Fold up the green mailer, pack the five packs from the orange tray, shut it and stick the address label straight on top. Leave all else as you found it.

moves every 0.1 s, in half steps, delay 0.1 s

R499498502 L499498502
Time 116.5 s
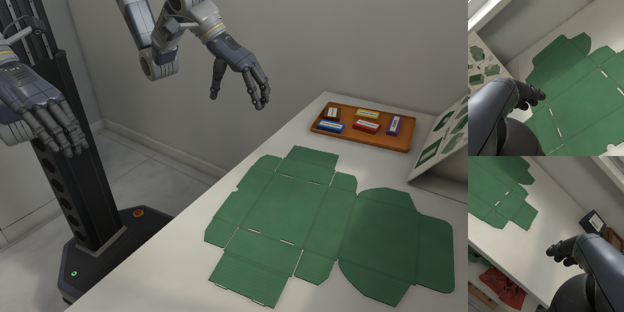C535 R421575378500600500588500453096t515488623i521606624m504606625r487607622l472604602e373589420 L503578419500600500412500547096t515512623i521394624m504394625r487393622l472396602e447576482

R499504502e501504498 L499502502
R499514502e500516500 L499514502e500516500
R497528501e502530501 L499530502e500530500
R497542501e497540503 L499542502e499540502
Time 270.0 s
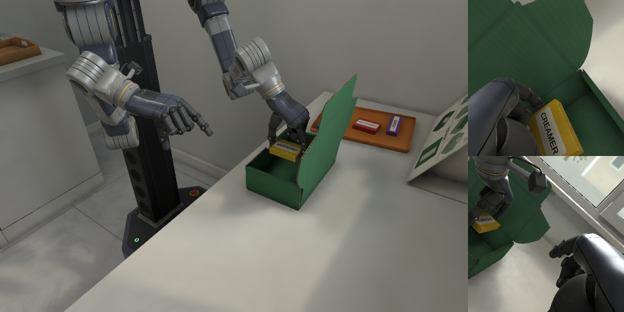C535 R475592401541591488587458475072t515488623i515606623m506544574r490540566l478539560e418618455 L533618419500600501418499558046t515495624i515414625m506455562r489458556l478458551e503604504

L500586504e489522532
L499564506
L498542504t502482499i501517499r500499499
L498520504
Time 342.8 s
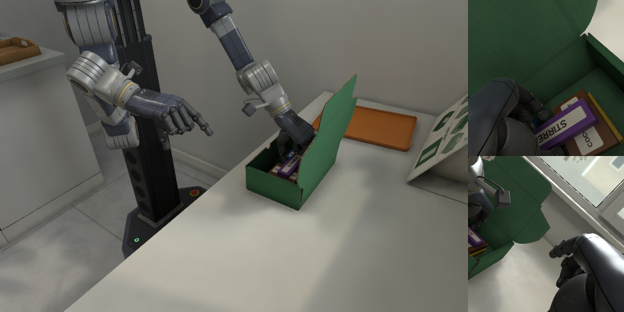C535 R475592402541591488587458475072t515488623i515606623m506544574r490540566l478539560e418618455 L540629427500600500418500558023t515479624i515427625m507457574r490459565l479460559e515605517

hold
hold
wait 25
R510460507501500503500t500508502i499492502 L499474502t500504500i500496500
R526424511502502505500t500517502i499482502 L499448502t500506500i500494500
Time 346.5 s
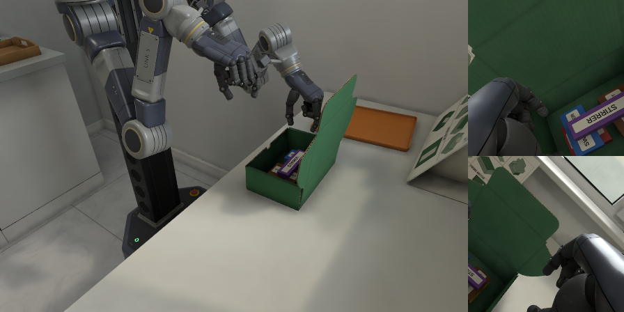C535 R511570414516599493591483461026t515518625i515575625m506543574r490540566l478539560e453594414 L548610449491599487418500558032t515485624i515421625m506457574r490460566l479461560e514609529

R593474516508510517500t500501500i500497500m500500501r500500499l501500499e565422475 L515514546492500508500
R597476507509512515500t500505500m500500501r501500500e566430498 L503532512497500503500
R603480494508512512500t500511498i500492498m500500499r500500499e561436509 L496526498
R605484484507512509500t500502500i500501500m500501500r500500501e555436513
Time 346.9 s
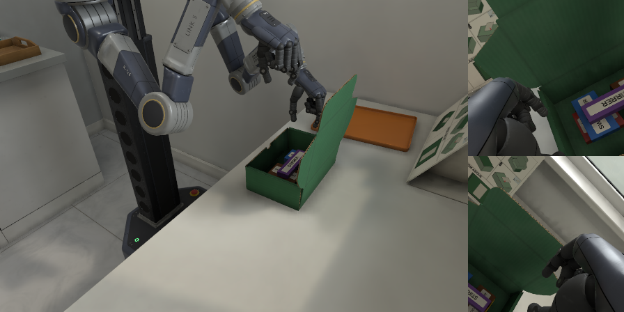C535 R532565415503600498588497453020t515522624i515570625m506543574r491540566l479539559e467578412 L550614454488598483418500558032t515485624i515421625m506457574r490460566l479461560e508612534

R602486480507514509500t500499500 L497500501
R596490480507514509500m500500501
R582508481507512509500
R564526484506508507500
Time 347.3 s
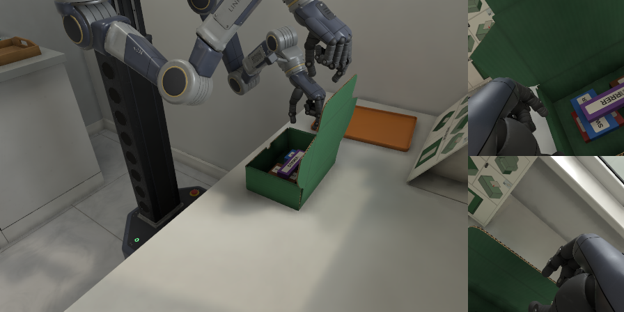C535 R553563411493600504582508444021t515522624i516572625m506544574r490540566l479539559e478563416 L550614455488598483418500558032t515485624i515421625m506457574r490460566l479461560e508612534

R534524491
hold
R498502499499500497500
hold
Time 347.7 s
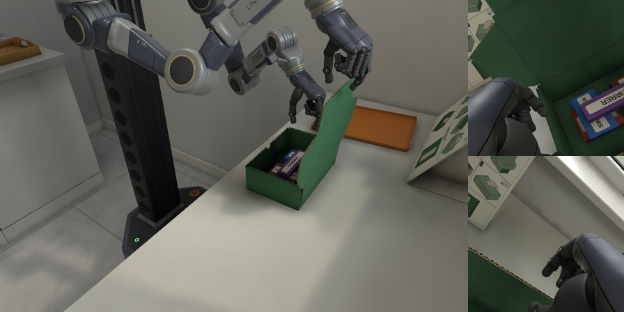C535 R557566410492600505581509442021t515521624i515572625m506543574r490540566l479539559e479562418 L550614454488598483418500558032t515485624i515421625m506457574r490460566l479461560e508612534

R497504501 L500502500
R497516501 L500516500
R497526501 L500528500
R497532501 L499528502
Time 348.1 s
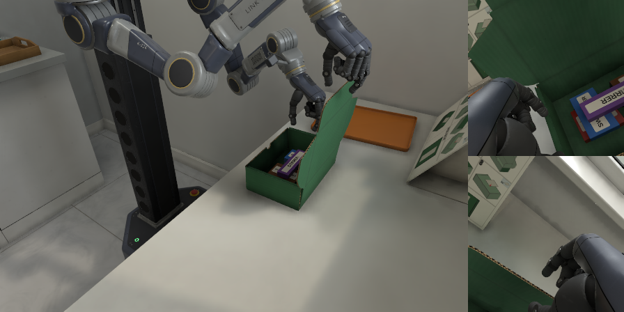C535 R557569410493600505581509443021t515521624i515572625m506543574r490540566l479539559e478564418 L550618454488598483418500558032t515485624i515421625m506457574r490460566l479461560e506613535

R495530502 L501520503
R497518503 L499514502
hold
hold
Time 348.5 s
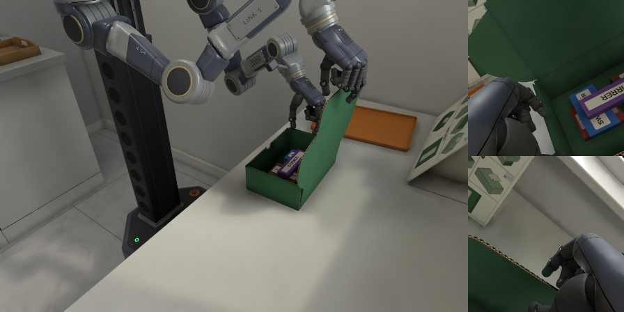C535 R557573411493600505581508442021t515521624i515572625m506543574r490540566l479539559e477567418 L550619455488598483418500558032t516486624i515421625m506457574r490460566l479461560e505613536

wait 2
Lt498500501
hold
R501498498 Lt498499501
hold
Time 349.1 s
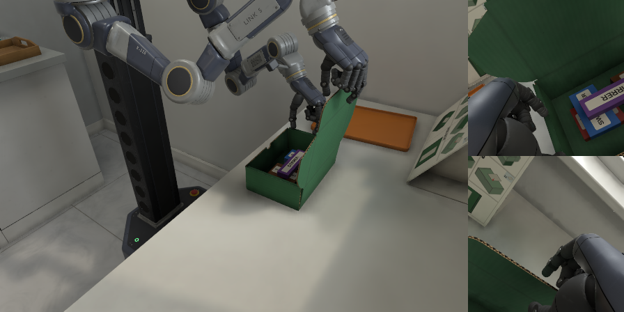C535 R557573411493600505581509443021t515521624i515572625m506543574r490540566l479539559e477567418 L550619454488598483418500558032t516486625i515421625m506457574r490460566l479461560e506613535

hold
Lt497499500
hold
Rt500506500i500496500
hold
Ri500496500 Lt497499499
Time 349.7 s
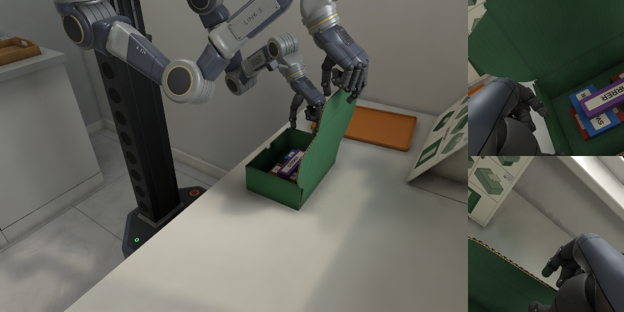C535 R557573411493600505581509443016t515525624i516570625m506543574r490540566l479539559e477567418 L550619454487598483418499558032t516486625i515421625m506457574r490460566l479461560e506613535

Rt500504500i500496500
Rt500504500i500496500
Rt500504500i500496500
Rt500504500i500495500 Lt496499500
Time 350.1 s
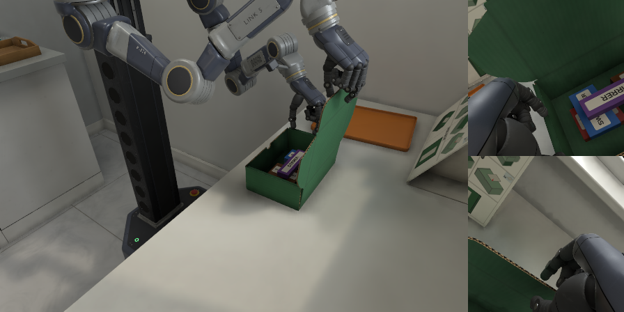C535 R557573411493600505581509443010t515529624i516566625m506543574r490540566l479539559e477567418 L550619454488598483418500558033t516486624i515421625m506457574r490460566l479461560e505614535

Rt500504500i500495500
Rt500504500i500495500
Rt500504500i500495500
Rt499504500i500495500 Lt496498501
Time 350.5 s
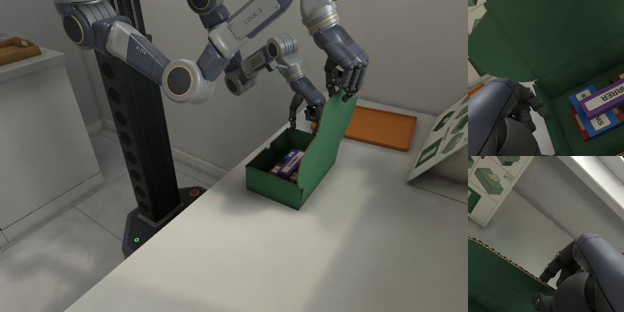C535 R557573410493600505581509443002t515535624i516560626m506543574r490540566l479539559e477567418 L550619454488598483418500558033t515486624i515421625m506457574r490460566l479461560e505614535

Rt499504500i500495500 Li501500501
Rt500504500i501495500
Rt500505500i501494500
Rt500505500
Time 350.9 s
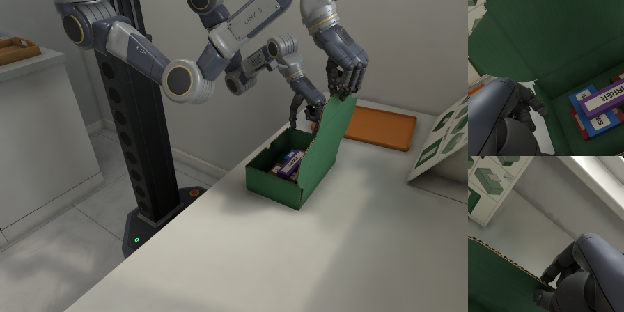C535 R557573411493600505581509443000t515539625i516555626m506543574r490540566l479539559e477567418 L550619454488598483418500558032t515486625i515421626m506457574r490460566l479461560e506613535

Rt501506498i501493498r500500499
Rt502519492i503481491m500500498r500500497l500500498 Lt496499499i500500499
Rt504530484i506470482m500500497
Rt505533482i506468480r500500497l501500497
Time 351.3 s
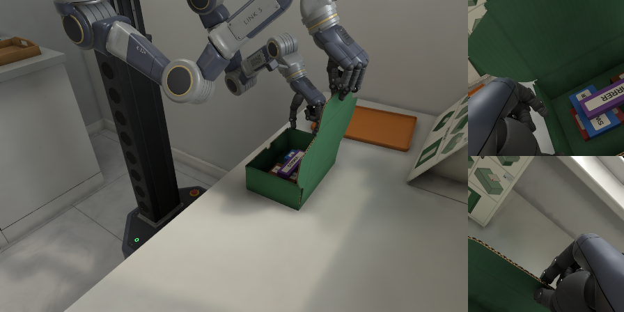C535 R557573410493600505581509442000t516541624i519552626m506543572r490540564l479539558e477567418 L550619454488598483418500558033t515486624i515421625m506457574r490460566l479461560e506613535

R499500502t504533482i505467480m500500497r500500497 Lt496498500
Rm500500497r500500497l501501497
Ri507468481m500500497r500500497
Rm500500497r500500497l500500498
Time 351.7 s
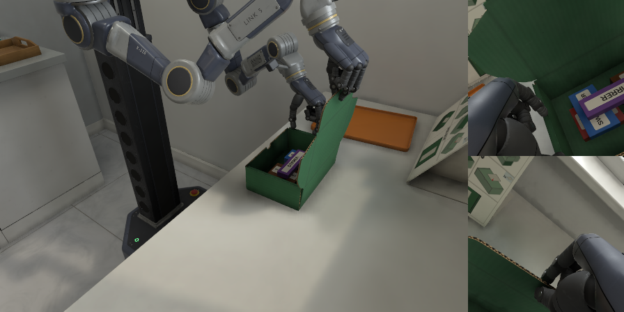C535 R557573411493600505581508442000t515541624i517552625m506543569r490540561l479540555e477567418 L550619454487598483418500558032t515486624i515420625m506457574r490460566l479461560e506613535

R497498503496500494500m500500497r500500497l500500498
R491500507488500482500 Li500501501
R485500511482500475500m500500497r500501498l500501498
R481500514481500472500
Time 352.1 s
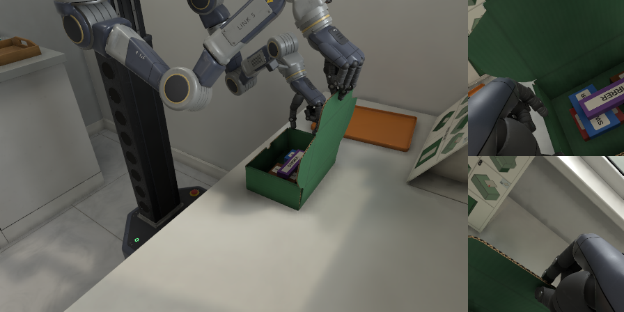C535 R556573412504600497581495442000t515542624i516553625m506543566r491540558l479540552e474574417 L550619454488598483418500558032t515486624i515421626m506457574r490460566l479461560e506613535

R484502513479500472500
R484506513479500472500t505531483i507467480m500501498r499501499l500501499
R484508513481500472500e456550496
R482510512481498474500
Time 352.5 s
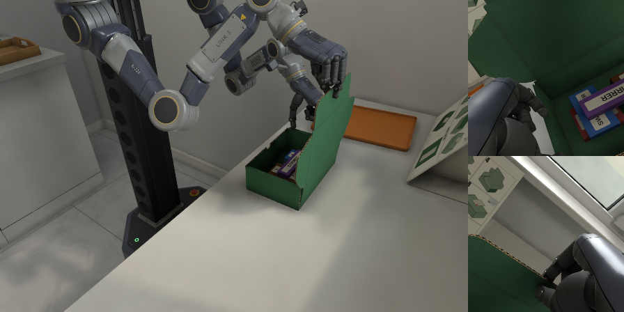C535 R553574414526595482577469445000t514542623i517553625m506544563r490541557l479541551e465586417 L550619454488598483418500558032t515486624i515421626m506457574r490460566l479461560e505613535

R485512511481498474500r500502499
R485516509481500472500 Li499500500
R485520509481500472500
R486522507479500474500t505529485
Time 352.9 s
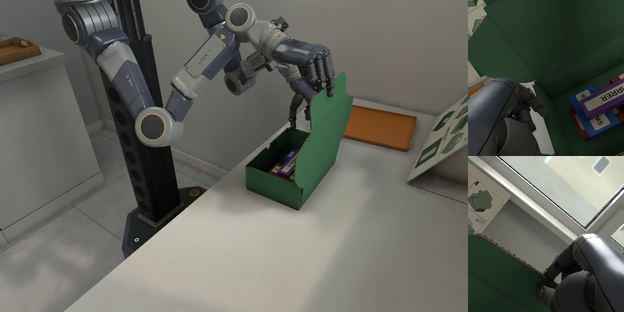C535 R550574416545584469568445452000t515543623i517554626m506545563r490543556l478541551e454597419 L550619454488598483418500558032t515486624i515421626m506457574r490460566l479461560e505613535

R489524506479500474500
R489526506481502474500 Li500500499
R491528505481502474500
R494530504481500474500 Li501500499
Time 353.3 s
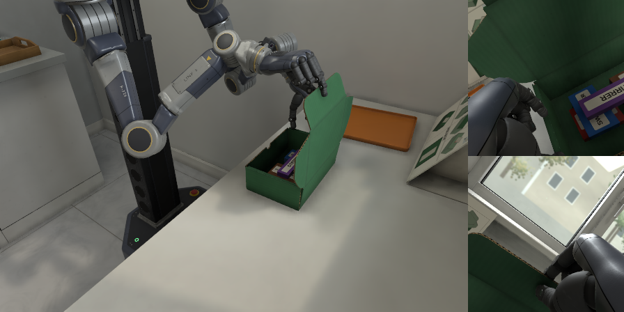C535 R548576417561566457554425461000t515544623i517555626m506545563r490543556l478541551e442607425 L550619454488598483418500558031t515485624i514421625m506457574r490460566l479461560e505613535

R496528505484500480500 Lt497499500i501500500
R499522502493500491500
Rt505527486
hold
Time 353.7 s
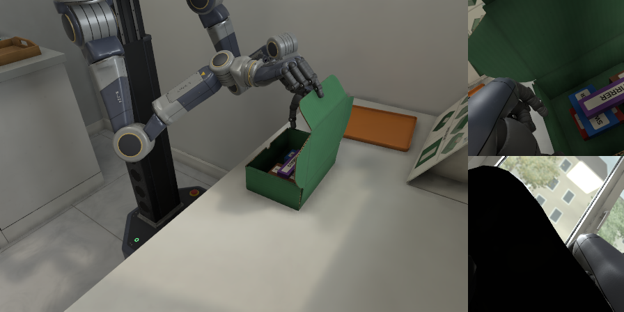C535 R547577418568556453546417467000t515544623i516555626m506545563r490543556l478541551e436611430 L550619454487598483418499558031t515485624i515421625m506457574r490460566l479461560e506613535

hold
R503520499t502514494i503480492
R500526500t500501500i500499500e489504500 Lt497500500
R499528502t500498500i499501500 Li499500501
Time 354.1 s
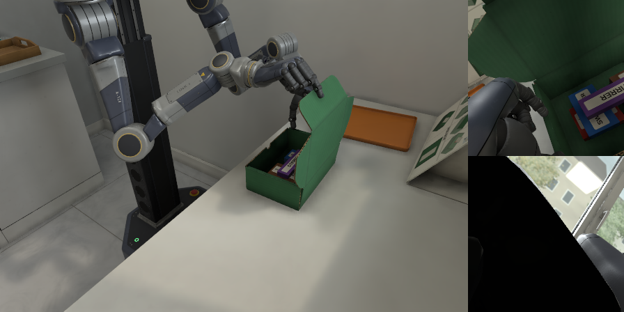C535 R546578418568556453546417467000t515545622i519557627m506545563r490543556l478541551e434611430 L550619454487598483418499558031t515485624i515421625m506457574r490460566l479461560e506613535

R499528502t500496501i498501499
R497522503t500495500i499501499
R496524505t500491501i499505499m500500502r500499502l500499501 Lt498499500
R492536508t500482501i499513498m500498507r500497503l501497503 Li500498500
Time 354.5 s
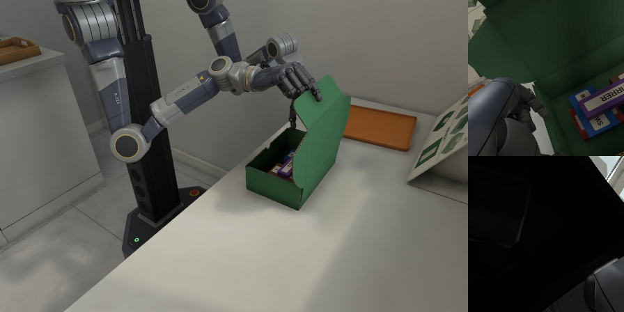C535 R545581419568556453546417467000t515539623i516563627m506545564r490543556l478541551e432613432 L550619454488598483418500558032t514486624i515422626m506457574r490460566l479461560e505613535

R490550509t500483501i499514497m500499507r500498506l500498505
R491560505t500487501i499510497m500497509r500499504
R497560501m500499508r500500503l500500503
R504556495i500496499m500500507r500500502 Lt498500500
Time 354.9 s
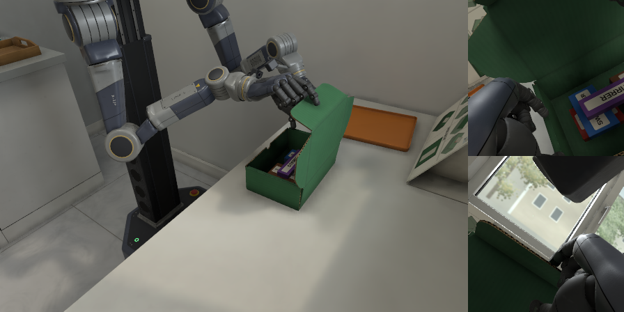C535 R543590421568556453546417467026t514522624i514585624m506542573r490541562l478539556e425616438 L550619454488598483418500558031t515485624i515421626m506457574r490460566l479461560e505613535

R510546491i501489500m500502506r500500502l501500502
R505516493i501487500m500501501r500500502 Li499498499
R499480497i502485500m500500497r500500502l500500502
R500460496i501486500r500500502l500500502
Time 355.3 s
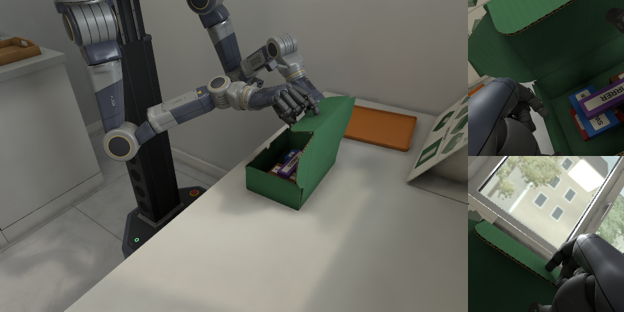C535 R543592421568556453546417467024t514521625i515577624m506544577r490540564l479539558e425616439 L550619454488598483418500558033t515486624i515420625m506457574r490460566l479461560e506613535

R505454493i501489500r500500502
R505454493i501492500 Li501501500
R498456499
R485456511e517490481 Li501501501
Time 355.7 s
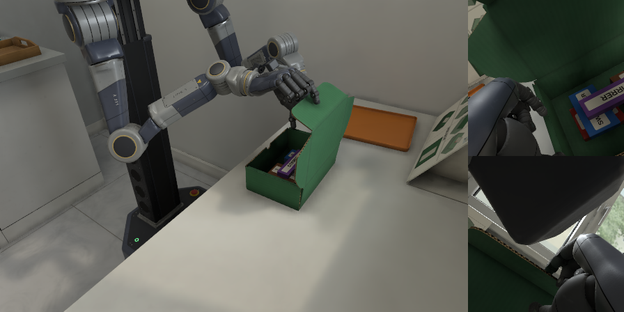C535 R543582420567557453547418467018t515522625i516567624m506543575r490540566l479539559e431614434 L550619454487598483418499558033t515486624i515420625m506457574r490460566l479461560e506613535

R474456519i499504501
R480472516i499505501 Li500501501
Ri499505501
Li500501500
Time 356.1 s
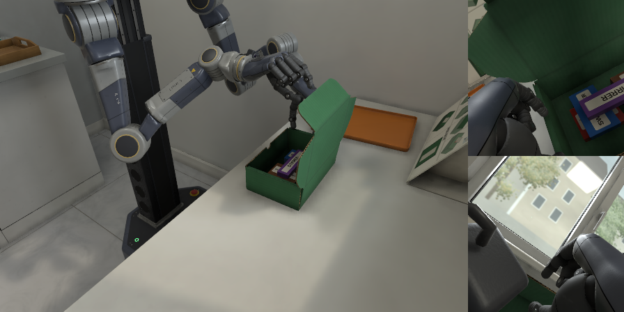C535 R540576423567557453547418467020t515522625i515571625m506543575r490540566l479539559e432613432 L550619454488598483418500558033t515486624i515420626m506457574r490460566l479461560e505613535

hold
Lt497498500
hold
R484500491504496506500t501502500i500499500
R458502476513488514500
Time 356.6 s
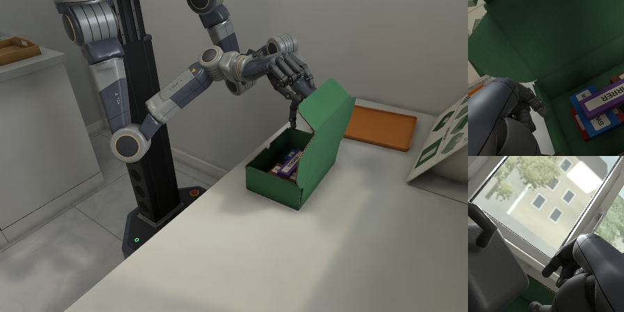C535 R540576422567558453547419467021t515522625i515572625m506543575r490540566l479539559e431613432 L550619454488598483418500558033t515486624i515420626m506457574r490460566l479461560e505613535

R437502464521484518500
R432498465523482518500
R434498465522480520500
R435500464521480522500e474488463 Li501502500
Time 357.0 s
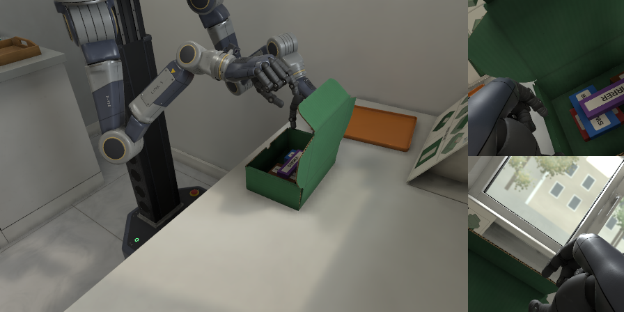C535 R527576416563572471561431462018t515524625i515571625m506543575r490540566l479539559e423614432 L550619454488598483418500558033t515486624i515420626m506457574r490460566l479461560e505613535

R445504461524482521500
R457506458527484518500
R474506454530488517500 Lt497498501
R487506449532492516500
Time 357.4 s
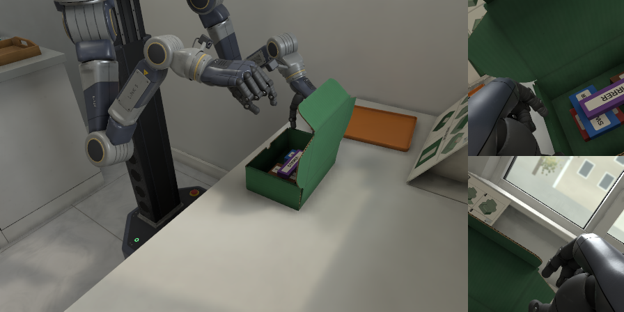C535 R515578407554584492575448460018t515524625i515571625m506543575r490540566l479539559e420610421 L550619454488598483418500558033t515486624i515421625m506457574r490460566l479461560e505613535

R499504445533494514500
R510504446534498512500 Li499500500
R517504444534500512500 Lt498498500i500499500
R522506442535502510500 Lt498498499
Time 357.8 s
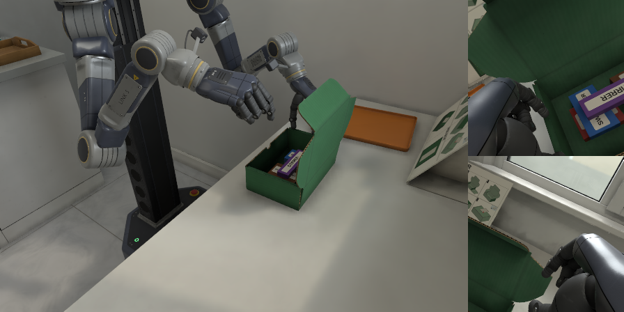C535 R515579396545588516581467451018t515524625i515571625m506543575r490540566l479539559e423602410 L550619454487598483418499558031t515485625i515422626m506457574r490460566l479461560e506613535

R525508441533502510500 Li500499500
R525510441533502510500
R526512444533502510500
R529516447534502508500e521464470 Lt498498500
